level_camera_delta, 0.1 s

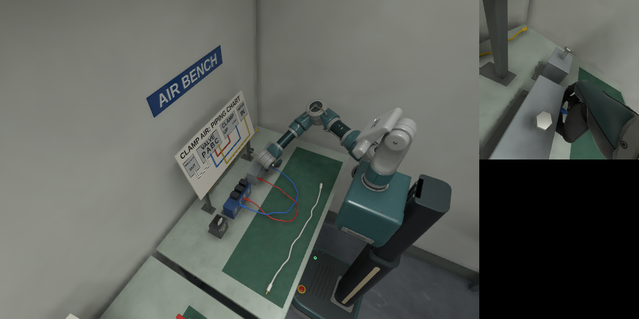R 96 1051 886, -11 99 7, 58 0 82, 3, tips 16 34 106, 19 58 109, 7 45 63, -10 42 56, -22 42 51. Base. Camera 1081, -5 74 67, 100 7 0

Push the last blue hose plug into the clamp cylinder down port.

R501500500500500500502t500498500i499501499m500500500r500500500l500500500
